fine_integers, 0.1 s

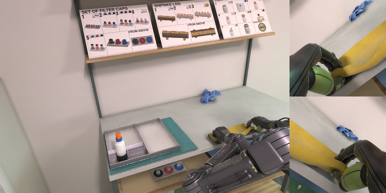R 450 -108 20, 47 4 -88, 88 7 47, 0, tips 18 44 121, 24 58 124, 6 56 123, -10 40 61, -21 40 55. L 446 106 21, 47 -8 -88, -87 14 -47, 2, tips 15 -39 123, 24 -57 125, 5 -56 123, -10 -40 63, -21 -39 57. Base. Camera -258 694 699, 88 -23 -41, -28 -95 -9
45038,-10850,1987,18711,20359,5061,0,1800,4404,12062,2353,5800,12420,642,5556,12294,-977,4041,6051,-2075,3978,5502,44631,10557,2130,-18023,21095,-5334,234,1452,-3925,12254,2351,-5740,12457,541,-5578,12345,-955,-4022,6268,-2067,-3900,5662,0,0,0

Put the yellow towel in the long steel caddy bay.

45033,-10855,1988,18709,20353,5061,0,1800,6004,11362,2153,4600,12020,575,4644,11845,-980,4046,5815,-2067,3982,5349,44602,10599,2119,-18026,21090,-5331,0,1652,-5325,11754,2159,-4834,12154,541,-4978,12144,-955,-4022,5968,-1999,-3897,5534,-6,0,1
